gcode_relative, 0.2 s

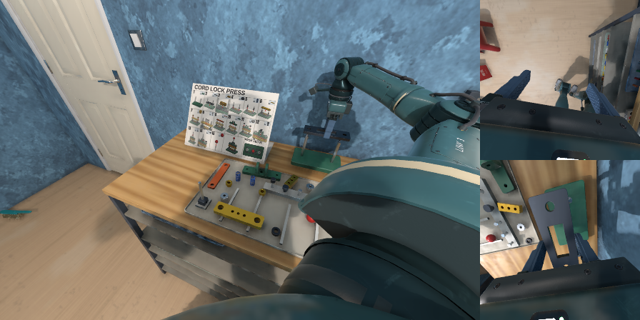R 307 -688 997, 0 0 -100, 43 -90 0, 56. L 365 300 1037, 17 3 -98, 17 -99 0, 110. Base. Head -42 38. Camera 94 -58 1315, 58 -53 -62, -67 -74 0

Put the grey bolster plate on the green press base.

T1 G91 G1 X6.6 Y-18.1 Z-4.9 A0.0 B0.0 C0.0 S45.8
